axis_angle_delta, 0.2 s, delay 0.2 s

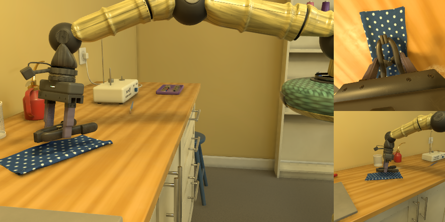R 747 173 53, 8 19 -98, 91 -42 -1, 57. Camera 359 916 293, 15 -96 -23, -99 -16 0

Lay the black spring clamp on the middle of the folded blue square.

position: 0.6 1.3 -3.1; rotation: 0.04 -0.11 -0.99 1.5; gripper: 4.7
